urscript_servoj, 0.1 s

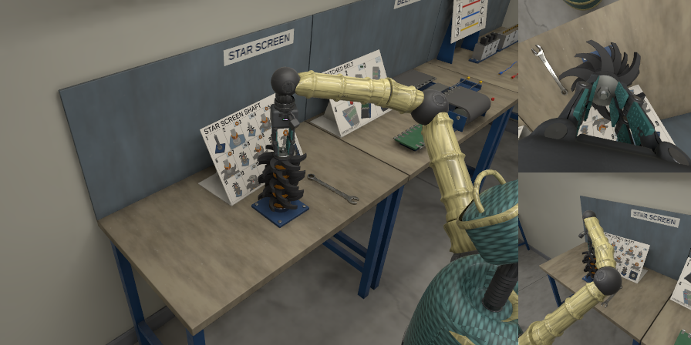R joints 139 43 63 87 123 101 -87, 732 -284 269, 0 0 -100, 81 58 0, 31. Torso joints 331. Base. Camera 212 806 1062, 39 -70 -60, -87 -49 0
servoj([2.4262, 0.7509, 1.0966, 1.5189, 2.1548, 1.7563, -1.5154])
rq_move(185)
set_torso([0.331])
set_base([0.000, 0.000, 0.0000])

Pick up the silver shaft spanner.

servoj([2.4287, 0.7476, 1.0993, 1.5101, 2.1573, 1.7637, -1.5231])
